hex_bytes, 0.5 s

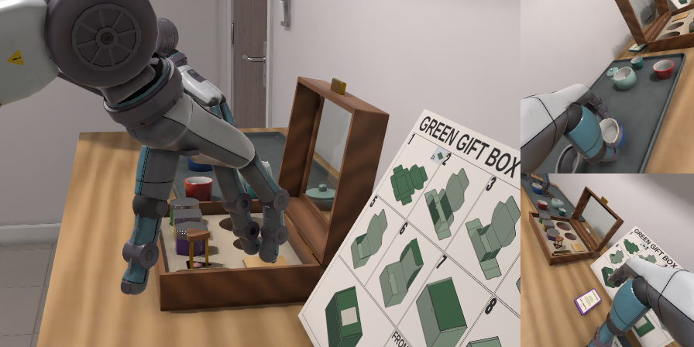R -53 259 671, 0 100 0, 74 0 67, 119, tips 21 -14 152, 30 130 154, 6 130 155. L -122 361 1612, 2 100 -1, -94 2 35, 53, tips 22 -20 153, 30 -93 154, 6 -94 154. Base. Camera 423, 0 26 97, 100 -1 0

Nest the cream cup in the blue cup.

8008008008008008000008008008008008008008008008008008008008008008008457F187E80280C7AF8037FE7B880C800800800
